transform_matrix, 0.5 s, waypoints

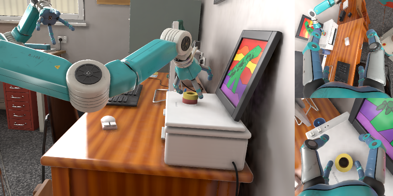R 683 -470 196, 69 16 -70, -33 -79 -51, 94, tips 0 -54 123, 54 0 123, 0 54 123, -53 0 123. L 420 91 360, -1 -83 -55, -100 3 -2, 126, tips 0 73 123, 73 0 123, 0 -73 123, -73 0 123. Camera 5 -1009 384, 63 73 -28, 76 -64 4
right matrix: 0.641 -0.335 0.690 0.683 -0.590 -0.791 0.164 -0.470 0.491 -0.513 -0.705 0.196; gripper: 0.094; thumb: 0.000 -0.054 0.123; index: 0.054 0.000 0.123; middle: 0.000 0.054 0.123; ring: -0.053 0.000 0.123
left matrix: -0.028 -1.000 -0.013 0.420 -0.550 0.026 -0.835 0.091 0.835 -0.016 -0.550 0.360; gripper: 0.126; thumb: 0.000 0.073 0.123; index: 0.073 0.000 0.123; middle: 0.000 -0.073 0.123; ring: -0.073 0.000 0.123

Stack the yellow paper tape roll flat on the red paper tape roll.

right matrix: 0.641 -0.334 0.691 0.653 -0.590 -0.791 0.165 -0.477 0.491 -0.513 -0.704 0.264; gripper: 0.106; thumb: 0.000 -0.060 0.123; index: 0.060 0.000 0.123; middle: 0.000 0.060 0.123; ring: -0.059 0.000 0.123
left matrix: -0.028 -1.000 -0.012 0.420 -0.550 0.026 -0.835 0.091 0.835 -0.017 -0.550 0.360
